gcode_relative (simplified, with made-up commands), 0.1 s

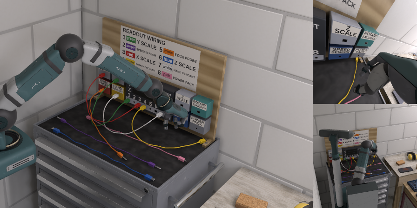R 650 -323 105, 11 15 -98, 71 -71 -3, 21, tips 15 9 125, 21 50 123, 5 40 64. Base. Camera -689 -1315 1118, 68 56 -48, 66 -75 6

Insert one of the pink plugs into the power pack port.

G91 G1 X-1.0 Y-5.9 Z-3.0 A-1.8 B1.5 C3.3 S20.3
